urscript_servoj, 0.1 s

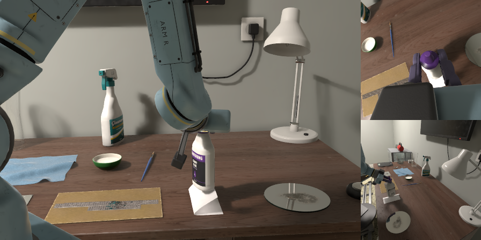R joints 10 36 -6 136 -29 -66 28, 549 -10 177, 77 40 -50, 46 -89 0, 29. Torso joints 498. Camera -99 -473 399, 76 60 -24, 62 -79 -2
servoj([0.1660, 0.6212, -0.1022, 2.3760, -0.5009, -1.1574, 0.4914])
rq_move(154)
set_torso([0.498])

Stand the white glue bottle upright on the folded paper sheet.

servoj([0.1757, 0.6770, -0.0967, 2.3633, -0.4698, -1.1951, 0.4666])
rq_move(188)
